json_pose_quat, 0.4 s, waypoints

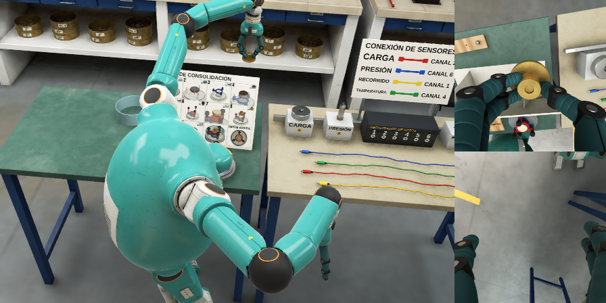R 297 -383 162, 0 0 -100, 0 100 0, 126, tips 0 -75 146, 12 74 147, -12 74 147. L 480 493 318, -1 1 -100, 79 -62 -1, 18, tips 0 19 145, 12 -17 146, -12 -15 146. Base. Camera -279 -1013 1260, 31 68 -66, 92 -38 4
{"right": {"position": [0.297, -0.383, 0.162], "rotation": [0.002, 0.001, -1.000, -0.001], "gripper": 0.126, "thumb": [0.000, -0.075, 0.146], "index": [0.012, 0.074, 0.147], "middle": [-0.012, 0.074, 0.147]}, "left": {"position": [0.480, 0.493, 0.318], "rotation": [0.007, -0.899, -0.437, 0.002], "gripper": 0.018, "thumb": [0.000, 0.019, 0.145], "index": [0.012, -0.017, 0.146], "middle": [-0.012, -0.015, 0.146]}, "base": [0.000, 0.000, 0.000]}

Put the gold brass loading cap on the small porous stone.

{"left": {"position": [0.446, 0.360, 0.341], "rotation": [0.007, -0.899, -0.437, 0.003], "gripper": 0.003, "thumb": [0.000, 0.002, 0.138], "index": [0.012, -0.003, 0.140], "middle": [-0.012, -0.002, 0.141]}}
